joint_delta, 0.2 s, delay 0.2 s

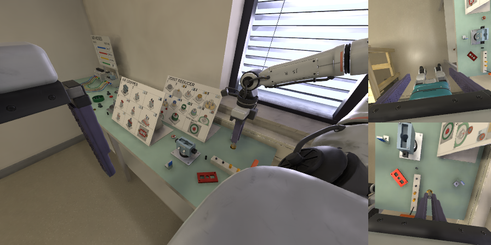R joints 32 123 -55 112 -68 64 -7, 247 -561 136, 0 0 -100, -1 -100 0, 13. L joints 124 9 -80 95 -54 100 -87, 304 -25 363, 0 0 -100, 0 -100 0, 128. Torso joints 404. Base. Head -50 35. Camera 127 -67 541, 53 -63 -57, -77 -64 0

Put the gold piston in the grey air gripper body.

R502504506498506509497494 B500500500
